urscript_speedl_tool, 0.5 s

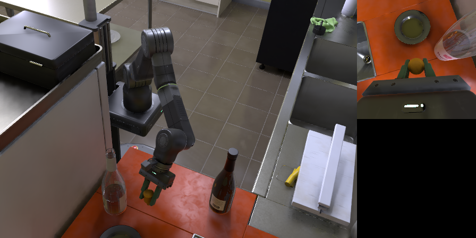R -39 1012 696, -30 86 -42, -81 0 59, 34. Camera 1106, 4 68 74, 100 -7 0

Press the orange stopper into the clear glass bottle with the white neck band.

speedl(in_tool([0.123, 0.030, -0.180, 0.12, 0.00, -0.21]), a=5)
rq_move(198)
